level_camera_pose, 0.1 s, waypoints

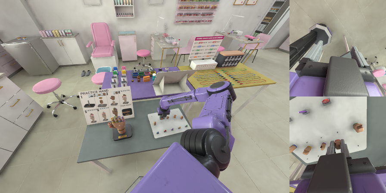R 152 742 478, 0 100 0, -100 0 -9, 21. L -493 431 -191, 0 100 0, -75 0 66, 94. Head -42 45. Camera 800, 0 71 71, 100 0 0
R538685370500600500400500491021 L377608202500600500425500566094 E500500

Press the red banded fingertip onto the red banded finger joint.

R521665365501600500401501515000 E504501
